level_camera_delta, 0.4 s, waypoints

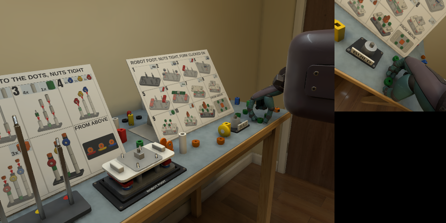R 333 312 797, 0 100 0, -68 0 73, 28, tips 15 25 124, 23 69 125, 6 68 125, -10 40 67, -21 39 60. Base. Camera 329, -2 31 95, 100 6 0

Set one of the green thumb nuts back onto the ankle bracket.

R500501500500500500491t500505500i500496500m500496500r500500500l501500500 B500500500
